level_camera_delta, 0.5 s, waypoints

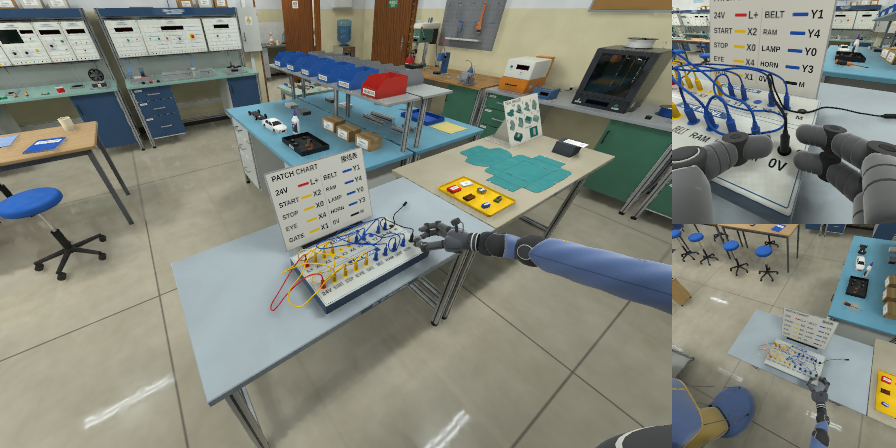R 302 667 771, -76 33 56, 61 4 79, 22, tips 0 -23 158, 15 21 160, -15 21 160. Base. Head -13 38. Camera 751, 0 62 78, 100 1 0

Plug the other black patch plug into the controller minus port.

R570335448486499481501t500500500i500500500m500501500 B501499500
